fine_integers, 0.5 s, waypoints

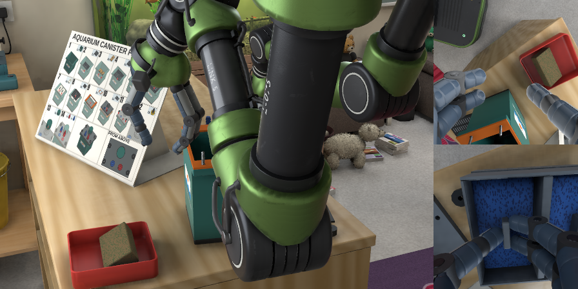R 548 -510 96, -2 5 -100, -65 76 5, 4, tips 0 -10 145, 12 11 147, -12 10 147. L 432 -1 291, 0 0 -100, 98 21 0, 40, tips 0 30 146, 12 -28 146, -12 -28 147. Base. Camera -134 695 672, 51 -76 -40, -83 -55 -2
54848,-51047,9648,10920,-29374,-797,396,0,-1025,14536,1151,1131,14669,-1152,1031,14749,43210,-92,29051,19697,24466,82,4006,0,2951,14578,1151,-2763,14646,-1151,-2766,14656,0,0,0

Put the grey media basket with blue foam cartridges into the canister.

54929,-51045,10227,10921,-29372,-799,1171,0,-1443,14460,1151,1431,14569,-1151,1447,14667,43214,-87,29055,19696,24465,69,4073,0,2990,14558,1151,-2839,14649,-1152,-2825,14658,-3,-19,1
